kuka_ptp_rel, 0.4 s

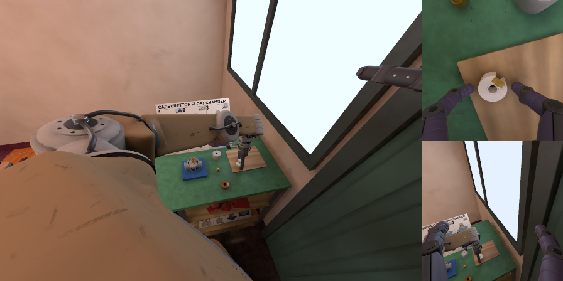R joints 127 21 -69 132 -77 -27 -90, 386 10 594, 74 62 -27, 60 -79 -16, 126, tips 0 -74 146, 0 74 147. L joints 73 5 -138 18 -51 37 -8, 503 313 29, -1 0 -100, 68 73 -1, 56, tips 0 37 146, 0 -36 146. Torso joints 558. Base. Head 49 45. Camera 73 62 670, 47 54 -70, 75 -66 0

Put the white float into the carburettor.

L: PTP_REL {A1 -0.26, A2 -0.08, A3 -0.69, A4 -0.04, A5 0.77, A6 0.36, A7 0.72}
L: GRIP(54.7)
L: SET_thumb({thumb_x 0.0, thumb_y -2.5, thumb_z 0.0})
L: SET_index({index_x 0.0, index_y 3.1, index_z 0.0})
